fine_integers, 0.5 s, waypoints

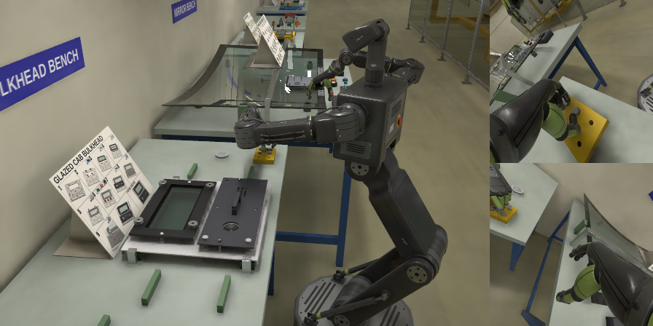R 379 -398 197, 0 0 -100, 98 18 0, 81, tips 15 -1 125, 24 94 126, 7 95 125, -10 40 66, -21 40 59. L 458 -61 37, -1 -4 -100, 11 99 -4, 14, tips 17 -27 106, 17 -68 107, 6 -43 74, -10 -41 67, -21 -39 60. Base. Camera -417 1529 846, 48 -76 -43, -85 -53 -1
37930,-39778,19738,20111,24126,48,8070,1516,-120,12459,2368,9442,12598,663,9457,12547,-1021,3985,6631,-2107,3952,5920,45821,-6094,3679,-1741,-31316,655,1381,1730,-2676,10606,1720,-6775,10731,622,-4340,7421,-956,-4062,6651,-2146,-3913,5987,0,0,0

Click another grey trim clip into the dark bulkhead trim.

37904,-39695,19781,20108,24126,53,8064,1543,-177,12458,2372,9439,12597,664,9438,12546,-1025,3986,6625,-2086,3951,5922,45440,-5860,3079,-1736,-31313,647,1506,1723,-2672,10598,1717,-6794,10746,619,-4352,7435,-963,-4050,6613,-2091,-3894,5948,0,2,-2
